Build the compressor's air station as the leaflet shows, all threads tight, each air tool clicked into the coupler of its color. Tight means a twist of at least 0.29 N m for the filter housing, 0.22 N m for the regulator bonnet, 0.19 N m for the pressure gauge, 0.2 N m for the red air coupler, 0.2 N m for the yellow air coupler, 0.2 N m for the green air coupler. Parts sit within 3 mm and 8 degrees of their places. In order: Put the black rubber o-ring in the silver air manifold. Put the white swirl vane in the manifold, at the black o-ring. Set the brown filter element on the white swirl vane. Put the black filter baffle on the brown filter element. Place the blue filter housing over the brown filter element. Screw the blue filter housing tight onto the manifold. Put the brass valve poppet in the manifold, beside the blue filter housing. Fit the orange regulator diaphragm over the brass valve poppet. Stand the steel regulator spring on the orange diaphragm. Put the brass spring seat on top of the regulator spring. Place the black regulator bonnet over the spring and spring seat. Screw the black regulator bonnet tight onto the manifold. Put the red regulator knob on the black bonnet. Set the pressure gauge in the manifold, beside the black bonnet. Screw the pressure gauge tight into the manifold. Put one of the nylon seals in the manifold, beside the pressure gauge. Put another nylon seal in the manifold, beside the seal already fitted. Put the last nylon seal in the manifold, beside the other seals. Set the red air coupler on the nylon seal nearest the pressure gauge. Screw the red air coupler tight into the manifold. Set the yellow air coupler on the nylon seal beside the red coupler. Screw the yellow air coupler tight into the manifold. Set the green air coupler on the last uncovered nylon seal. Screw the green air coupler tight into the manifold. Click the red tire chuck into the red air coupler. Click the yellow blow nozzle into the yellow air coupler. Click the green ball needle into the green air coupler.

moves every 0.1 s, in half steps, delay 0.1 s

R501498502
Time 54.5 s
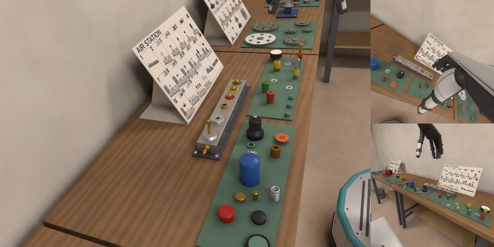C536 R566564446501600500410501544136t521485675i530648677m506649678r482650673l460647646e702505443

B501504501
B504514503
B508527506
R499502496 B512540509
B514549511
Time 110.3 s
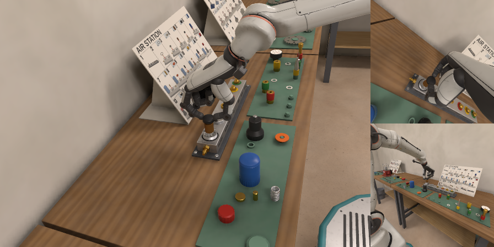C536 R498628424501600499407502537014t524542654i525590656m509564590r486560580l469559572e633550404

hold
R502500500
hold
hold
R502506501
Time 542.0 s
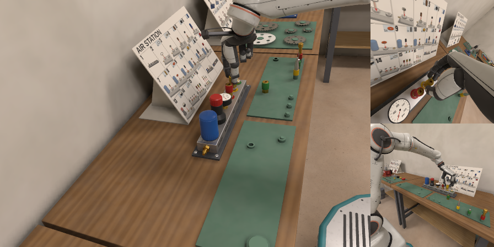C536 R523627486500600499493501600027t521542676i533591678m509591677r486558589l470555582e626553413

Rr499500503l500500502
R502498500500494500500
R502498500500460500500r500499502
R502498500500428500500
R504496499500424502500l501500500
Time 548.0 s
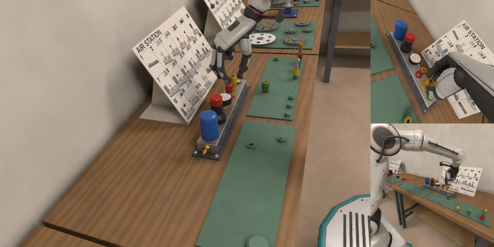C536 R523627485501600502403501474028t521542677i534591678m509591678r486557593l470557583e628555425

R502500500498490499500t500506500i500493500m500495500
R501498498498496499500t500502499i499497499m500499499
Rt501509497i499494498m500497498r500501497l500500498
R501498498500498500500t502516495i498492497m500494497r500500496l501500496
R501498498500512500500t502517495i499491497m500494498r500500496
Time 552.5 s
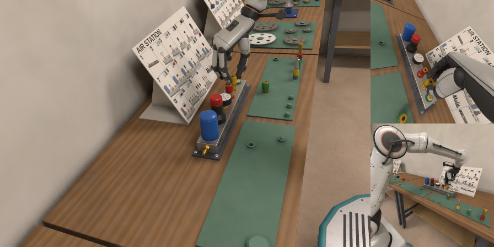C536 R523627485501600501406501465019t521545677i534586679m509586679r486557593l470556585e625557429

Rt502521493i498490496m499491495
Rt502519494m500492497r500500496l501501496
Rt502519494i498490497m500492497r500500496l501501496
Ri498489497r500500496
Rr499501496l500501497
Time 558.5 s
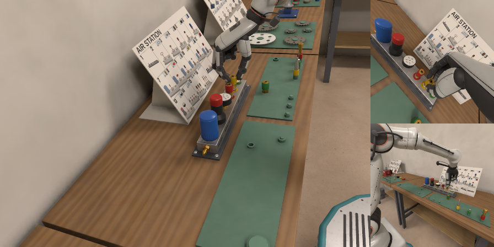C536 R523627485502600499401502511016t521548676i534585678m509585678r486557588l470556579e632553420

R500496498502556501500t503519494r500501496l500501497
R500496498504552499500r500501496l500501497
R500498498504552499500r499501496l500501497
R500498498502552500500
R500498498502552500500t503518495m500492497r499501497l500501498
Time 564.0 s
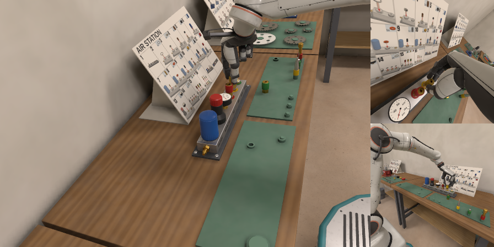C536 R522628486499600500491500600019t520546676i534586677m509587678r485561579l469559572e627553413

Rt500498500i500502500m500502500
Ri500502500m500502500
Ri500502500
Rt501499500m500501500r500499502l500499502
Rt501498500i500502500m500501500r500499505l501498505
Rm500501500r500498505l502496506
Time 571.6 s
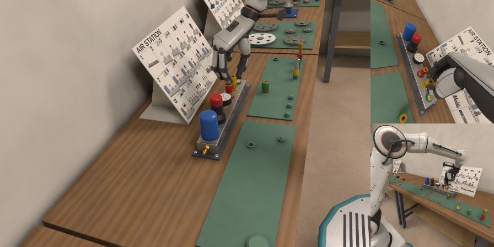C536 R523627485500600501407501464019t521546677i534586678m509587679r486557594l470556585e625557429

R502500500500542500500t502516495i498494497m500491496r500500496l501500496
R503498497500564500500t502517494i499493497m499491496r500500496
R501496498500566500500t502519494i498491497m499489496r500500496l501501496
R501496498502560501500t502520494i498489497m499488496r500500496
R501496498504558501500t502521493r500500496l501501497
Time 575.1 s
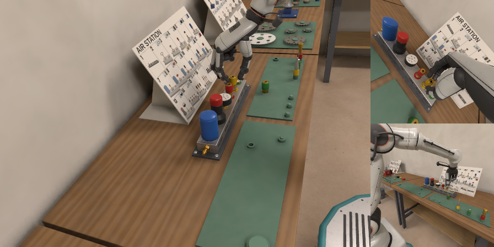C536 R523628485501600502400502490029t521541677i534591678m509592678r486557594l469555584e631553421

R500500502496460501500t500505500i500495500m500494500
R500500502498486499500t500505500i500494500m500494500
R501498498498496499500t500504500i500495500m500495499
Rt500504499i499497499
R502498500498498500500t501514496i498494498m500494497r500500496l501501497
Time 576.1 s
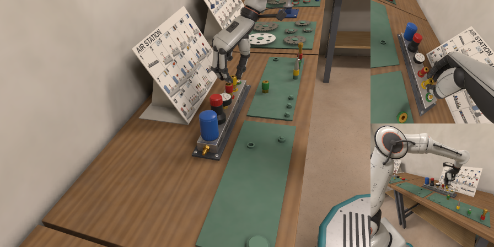C536 R523628485501600501407501463016t521548676i534585678m509585678r486557588l470557579e625557430

R501498498500508500500t502517494i498490497m499490496r500501496l500501497
R501498498500534500500t501516495i498491497m499491496r500501496l500501497
R501496498500558500500t502515496m499492497r499501496l500501497
R501496498500566502500t502514496i498492498r499501497l500501497
R501496498502564501500i498493498m500493497r499501497
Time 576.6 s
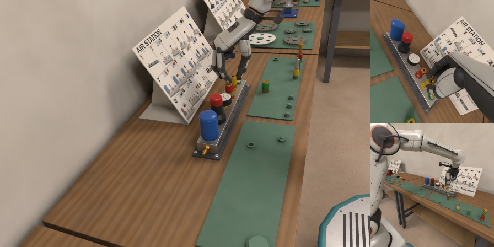C536 R523628485502600500400502493016t521547676i534585678m508585678r486558582l470559574e629554424

R501498498502558501500r500502498
R501498498502554501500t502514496l500500499
R501498498502554500500r500502499
R501498498504552499500t502513496
R501498498504552499500
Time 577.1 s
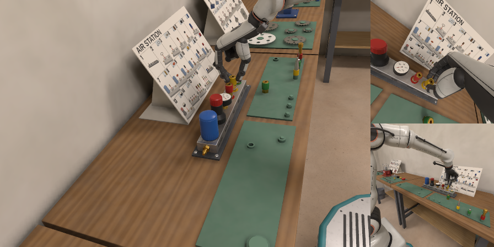C536 R522628485501600499410502544016t521547676i533585678m509585678r486561579l469559572e636551414

R501498498502552500500
R501498498502552500500
R501498498502554500500
R501498498501554498500
R502498500501564498500
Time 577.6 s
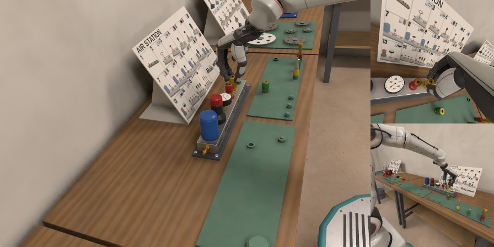C536 R522628486500600499443501582016t521548676i534585678m509585678r486561579l469559572e637550411

R500498500501578498500
R500498500501570498500t501508498i499495499m500496499
R500498500501540498500t500501500i500499500m500499500
R502498500501514498500t500499500i500501500m500501500
R502498500501504498500t500499500i500502500m500502500
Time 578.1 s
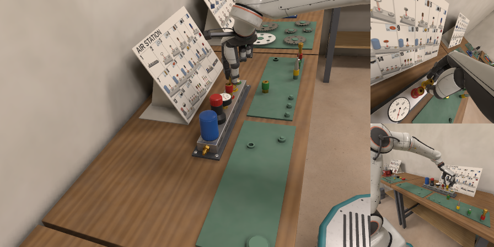C536 R522628486499600499491501600018t521546677i534586679m509585678r486561579l469559572e627553413

R502500500500486498500t500499500i500503500m500502500
R502500500500448498500t500498500i500503500m500503500
R504496501500424500500t500496500i500504500m500504500
R504494501500426502500t500497500m500504500r500500501l500500501
R504496499499438502500r500496504l500499502
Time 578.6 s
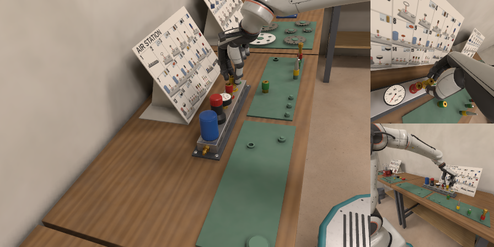C536 R522628486502600500453501589027t521543677i534591679m509590678r486561579l469559572e632551412

R504498499499444502500t501500500r500497509l501497507
R502498501499444502500r500499506l501498504
R502496501499448504500r500500504l501498507
R502496501499450504500i500500499r500500503l501499506
R505496503499450502500l501499506
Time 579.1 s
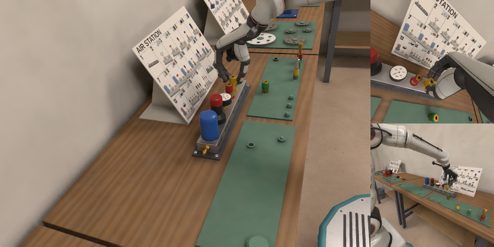C536 R522628485502600500415502553028t521542677i534592679m509592678r486558588l469556580e637550412

R503496503499448502500r500500503
R500498502499446502500r500500503
R500498500499448502500r500500503
R502500500498442500500
R502498501498436500500
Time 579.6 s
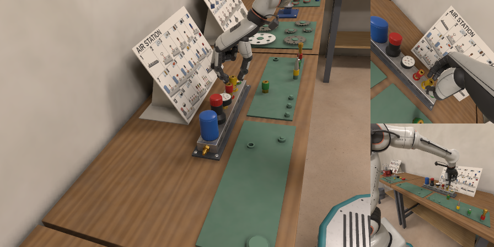C536 R523628485501600502400501506028t521542677i534592678m509592678r486558593l470555585e634552418

R502498501496432501500t500501500m500497499
R502498501496450501500t500505500i500496500m500494499
R500500502498478499500
R502500500498494499500t500504500i500496500m500496500
Rt500499500i500496500m500496500
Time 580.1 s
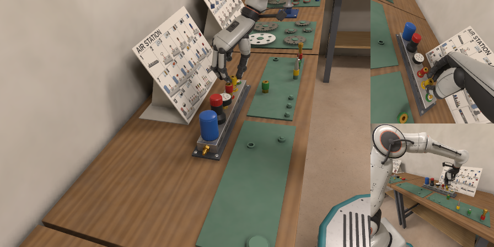C536 R523628485501600502406501465021t522546677i534588678m509587678r486558593l470555585e626557429

R501498498498498500500i500496500m500501500
Rt500503499i499500500m500499499
R502500500500522500500t501514497i499497499m500495498r500500498l500500498
R502498500500552500500t502520495i499493498m500491497r500500496l501500496
R501496498502566500500t502521494i499491497m500490497r500500496l501501496
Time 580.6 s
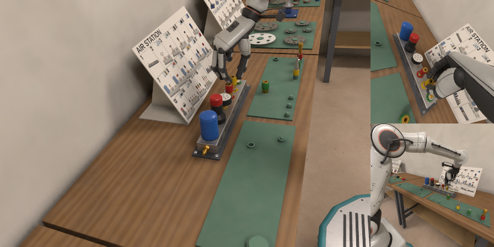C536 R523628485501600500403501475017t521547676i533586678m509586677r486558592l470555584e626556428

R501498498502566501500t502521493i498490496m499489495r500500496l501501496
R501498498502560501500t502522493i498489496m499488495r500500496l501501496
R501498498502558501500t502520494i498491497m499489496r500501496
R501498498502554501500t502519494m500490496r499501496l500501497
R501498498502554500500r499501496l500501497
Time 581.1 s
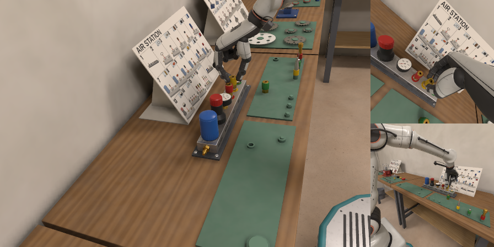C536 R523628485501600499405501532016t521548676i534585677m509585678r486558585l470557577e635551416

R501498498502552500500t502518494r499501496l500501497
R501498498502550500500t502517495i499492498m499491497r500501497l500501497
R501498498502552500500t502516495r500502498
R500498498504556499500r500502498l500501498
R500498498504556499500t502515495
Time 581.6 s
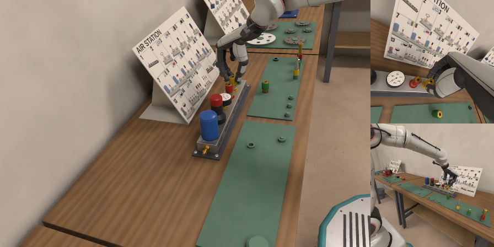C536 R523628485500600499432501574016t521548676i534585678m508585678r486560580l469559573e637550411

R500498500501560498500t501515496r499501499
R500498500500572498500t501514496i498493498m500492497
R500498500501574498500t501510498i499495499m500495498r500501500
R500498500501552498500t500503499i500499499m500499499r501500500
R500498500501520498500t500500499i500501500m500501500
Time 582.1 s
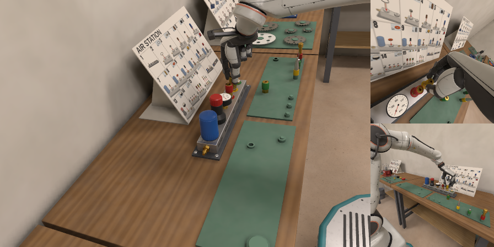C536 R522628486499600499487501599016t521547677i534585678m508585678r486561579l469559572e629552412

R502500500501506498500t501499500i500502500m500501500
R502498500500494498500t501499500i500502500m500502500
R502498500500460498500t501498500i500503500m500503500
R502498501500426500500t500496500i500504500m500505500r499499502l500499502
R504498501500426502500r499499505l500499504
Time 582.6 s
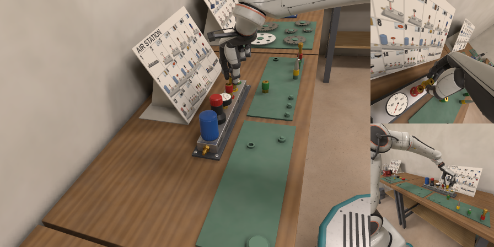C536 R522628486502600499472501596023t521545676i534589678m508589678r486560580l469559572e628552412

R504496501499436502500m501502500r499498505l501497508
R504496499499440502500r500498509l501499506
R504496501499444504500i499500500l501499503
R504498501499448504500r500501505l500500502
R502496501499450502500r500500503l500500502
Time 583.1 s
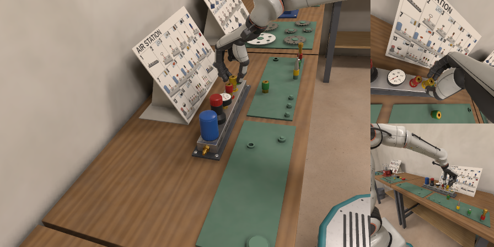C536 R522628485502600500423502563028t521542677i534591678m509591678r486557590l469557580e637550412

R502496501499450502500r500500503l500500502
R502496501499448502500l501500502
R502498501499448502500r500499501l501500502
R500498500499448502500
R500498502498444500500l501499501
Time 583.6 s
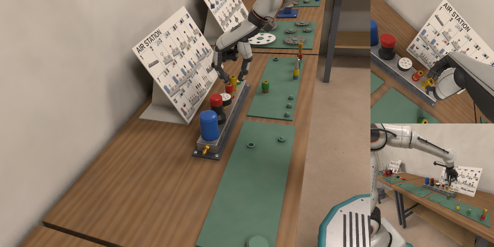C536 R523628485502600501402501520028t521542677i533591678m509591678r486557594l469557583e635551416

R502498501498438500500
R502500500496432501500l500499501
R500500500496444501500t500505500i500495500m500494500l500500501
R500500500496470501500
R502498500498490499500t500505500i500495500m500494500
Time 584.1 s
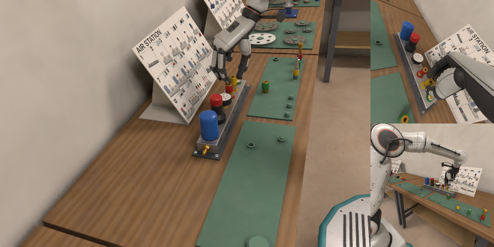C536 R523628485500600502406501467023t521544677i533589678m509588678r486557594l469556585e627556427

Rt500501500i500499500m500499500
R502498500500498500500t501508498i500497499m500496498r500501498l501500498
R502498500498496500500t502516495i499493497m499492496r500500496l501500496
R501498498498514500500t502518494i499492497m499491496r500500496
R501498498500544500500t501513496i499494498m500494497r500500496l501501496
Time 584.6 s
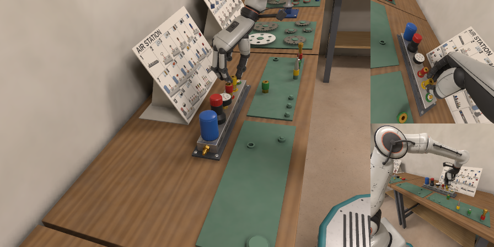C536 R523628485501600500406501465016t521547676i534585677m509585677r486557591l470556582e625557429

R501498498502564500500t502517495i498491498m500492497r500500496l501501496
R501496498502566501500t502521493i498490497m500490496r500501496
R501496498502562501500t503522493m499489496r500501496l500501497
R501498498502558501500t503521493m499490496r500501496l500501497
R501498498502554501500t503520494r499501496l500501497
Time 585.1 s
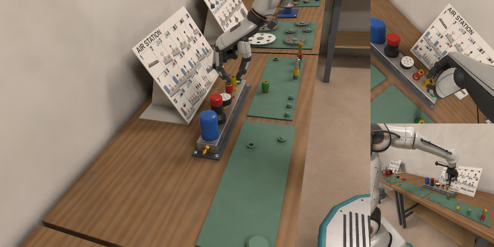C536 R523628485502600499402502520016t521548676i534585678m509584677r486557585l470557576e633552419

R501498498502552500500t503519494m500491496r499501497l500501497
R501498498502552500500i498491497r499502498
R501498498502550500500t502518494r500502498l500501498
R501498498502550500500m500492496
R501498498504554499500t502518495m500492497r500502499
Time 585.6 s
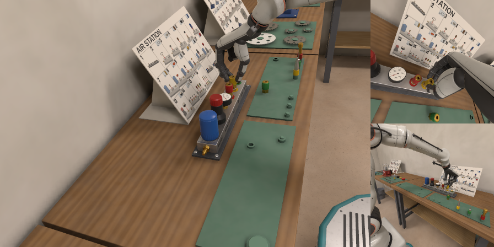C536 R522628486501600498423502564016t521548676i533585678m509584677r486559580l469559573e637550412

R500498498503554497500
R500498498501558498500
R500498500502570500500
R500498500502580500500t502514496i499493498m499493497
R500498500501560498500t501506498i500497499m500497499
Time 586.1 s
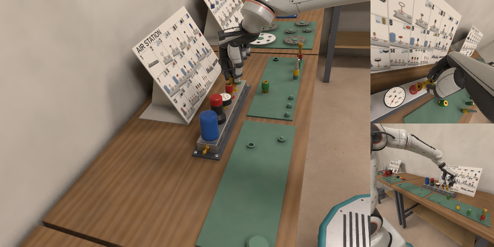C536 R522628486499600499471501596016t521548676i533585678m509585678r486561580l469559572e633551411

R500498500501528498500t500499500i500501500m500501500
R500498500500508498500t500499500
R502498500500504498500t500499500i499502500m500502500
Rt500498500i500502500m500502500
Rt501497500i500504500m500504500
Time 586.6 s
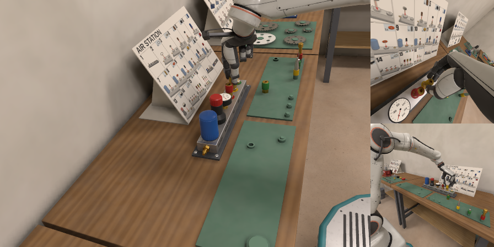C536 R522628486500600499493501600021t520545676i533588678m509587678r486561580l469559572e626553413

hold
Rt501498500i500502500m500503500r500497504l501498504
R502498500500498500500r500496505l500498504
R502498500500470500500r500498508l501497508
R502500501500432500500t500499500r500499505l500499505
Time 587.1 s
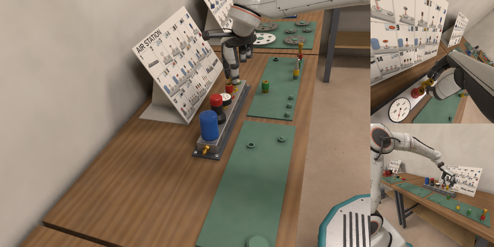C536 R522628486501600499489501599027t521542676i533591678m509591678r486557584l469557576e626553413

R504496501500422500500l500500505
R504496501500432502500r500500503l501500502
R504498499499440502500r500500503l501500502
R504498501499442502500r500500503l501500502
R502496501499446504500r500500503l500500502
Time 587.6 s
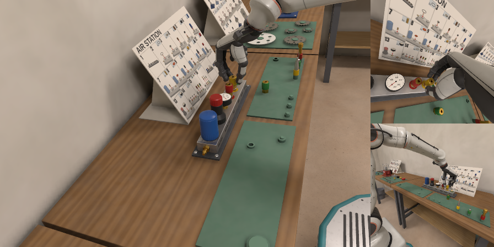C536 R522628485503600500432502573028t521542676i533591678m509591678r486557591l470556582e636550411

R502496501499450504500r500500503
R502498501499450502500l500499501
R500498502499450502500
R500498502499448502500
R502498501499446502500l501500500
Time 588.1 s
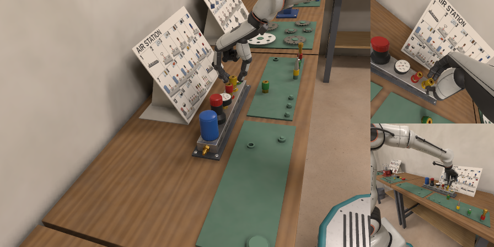C536 R523628485502600501405502532028t521542676i533591678m509591678r486557594l469555584e636551414

R502498500499446502500
R500498500498440500500
R500498502496434499500
R500500502496438501500t500503500i500497500m500496500
R502500500496462501500t500505500i500496500m500495500
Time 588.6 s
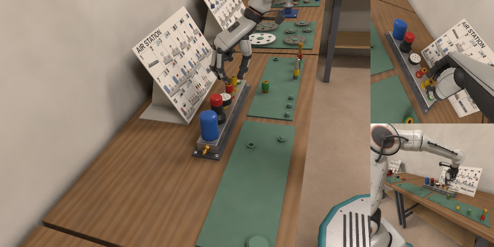C536 R523628485501600502403502477028t521542676i533591678m509591678r486557594l470556584e629555424

Ri500496500m500495500
R502498500498498499500t500504500i500496500m500495500
R500498500500498500500t500501500i501500500m500499500
R502500500500496500500t501511497i499496498m500494497r500500497l500500498
R502498500500506500500t502520493i498492497m499491495r500500496l500500496
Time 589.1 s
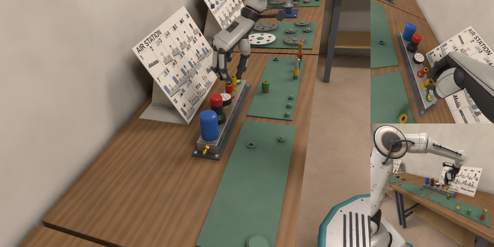C536 R523628485501600501407501464020t521545677i534586678m509586679r486557594l470556584e625557429

R502498500500534500500t502522492i498490497m499489495r500500496l501501496
R501498498500560500500t502523492i498489497m499489495r500500496l501501496
R501496498500568502500t502523492r500500496l501501496
R501496498502562501500m500489495r500500496
R501496498502556501500r500501496l500501497
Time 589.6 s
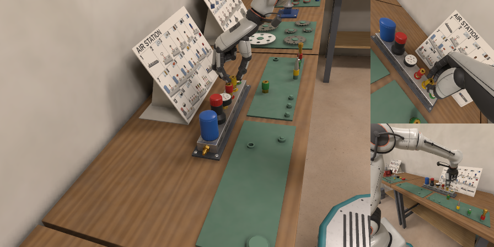C536 R523628485501600499400501506015t521548676i533585677m508585677r486557587l470557578e631553421

R501496498502554500500t502522493m500489496r500501496l500501497
R501498498502554500500
R501498498504552499500t502521493r499501497l500501497
R501498498504550499500
R500498498502550500500t502519494i499491497m500490496r499502498l500501498
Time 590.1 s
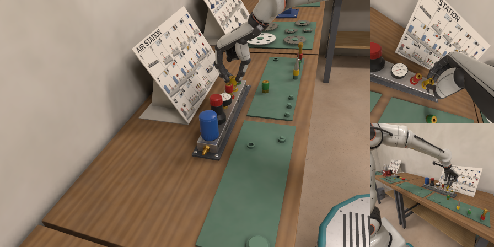C536 R522628485501600499416501554016t521548676i533585678m508585678r486558582l469558573e637550413

R500498500502552500500l500501499
R500498500501556498500t502519494i499492497m500491496r500502499
R500498500501556498500t502518494r500502499
R500498500501564498500
R500498500501578498500
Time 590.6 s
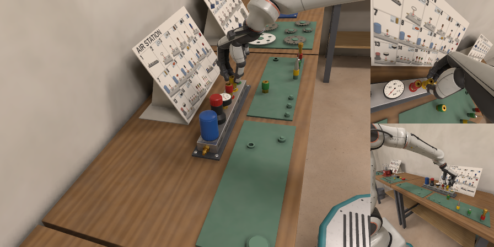C536 R522628486500600499454501589016t521548676i534585677m509585678r486561580l469560572e635550411

R500498500501566498500t501509497i499496499m500495498
R500498500501536498500t500501500i500500501m500500501r500499500
R500498500501512498500t500499500i500501500m500501500
R502498500501504498500t501499500i500502500m500502500
R502500500500482498500t501499499i500503499m500502499
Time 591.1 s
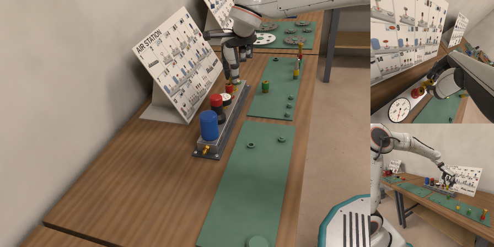C536 R522628486500600500491500600019t520545676i534586678m509586678r486560580l469560572e626553413

R502500500500444498500t501498500i500503500m500503500
R504498501500422500500t500497500m500503500
R506496501499428502500t500498500m500502500
R504496501499438502500t500499500i500501500m500502500r500499502l500499502
R504496501500442502500t500499500i499502500r500498509l501497508
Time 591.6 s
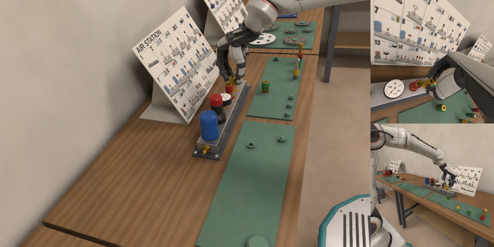C536 R522628485502600499443502582025t521543676i534589677m509590678r486560580l469560572e634551411

R502498501500444502500r500499507l501498505
R502498501499448502500t501499501r500499504l501498508
R502498501499450502500r500500503l501499506
R502496501499448502500
R502496501499446502500r500500503
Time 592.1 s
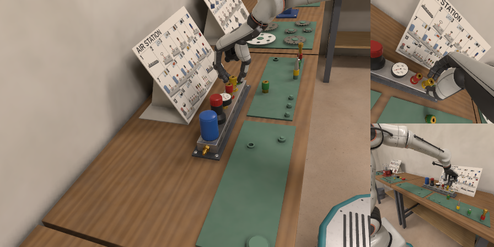C536 R522628485503600501410502544028t521542677i533591677m509591678r486558589l470556583e637550413

R502498501497446503500r500500503
R502498501497446503500
R502500501498442500500r500499502
R502498500498434500500r500499502
R500498500498432500500t500503500m500498500
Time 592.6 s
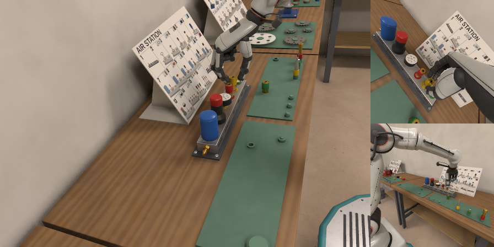C536 R523628485502600502400502492028t521542677i533591677m509591678r486557593l470556584e632553421

R500500502496452501500t500506500i500497501m500495500
R502500501496476499500m500495500
R504498499498492499500t500502500i500496500m500495500
R501498498t500501500i500499500m500499500
Rt500508497i500496498m500497498r500500498l500500499
